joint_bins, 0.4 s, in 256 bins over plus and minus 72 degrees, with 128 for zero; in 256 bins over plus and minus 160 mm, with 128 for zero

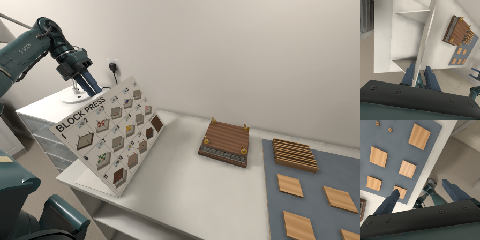R joints 60 66 -47 114 85 -109 87, 400 -330 187, 0 -1 -100, -70 -71 0, 110. L joints 96 77 -74 56 -69 111 0, 412 553 284, 10 -49 -87, 17 -85 50, 27. Torso joints 363. Base. Head 29 36. Camera 106 42 527, 71 39 -58, 48 -88 0

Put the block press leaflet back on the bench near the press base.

128 128 128 128 128 128 128 254 122 131 127 136 132 120 131 59 128 128 128 128 128 128
